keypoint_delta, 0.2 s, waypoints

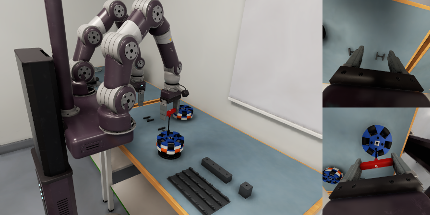R 59 467 972, -1 100 0, -64 -1 -77, 83. L -115 506 1201, 0 100 0, -57 0 82, 70. Base. Camera 669, 2 41 91, 100 -4 0

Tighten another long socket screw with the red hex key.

R501500501449499512550499487 L500500500 B501500500
